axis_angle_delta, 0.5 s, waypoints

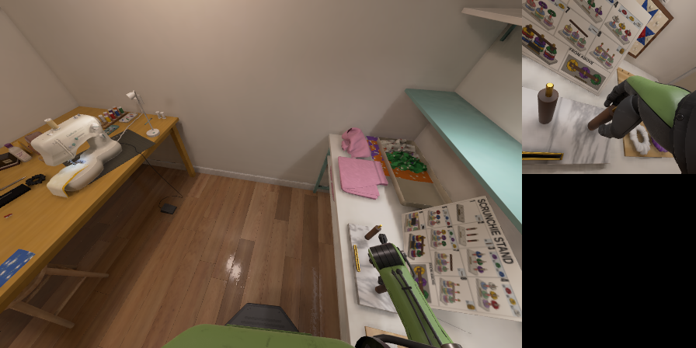R 281 -433 867, 0 -1 -100, -43 -91 1, 39, tips 15 20 125, 24 73 125, 7 74 125, -10 40 65. Base. Head 5 48. Camera 129 6 1582, 67 6 -74, 9 -100 0

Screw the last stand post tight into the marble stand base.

position: 0.0 0.0 0.0; rotation: 0.07 -0.02 1.00 16.3; thumb: 0.0 -0.1 0.0; index: 0.0 -0.1 0.0; middle: 0.0 0.0 0.0; ring: 0.0 0.0 0.1
base: 0.0 0.0 0.0
head: 0.0 0.2
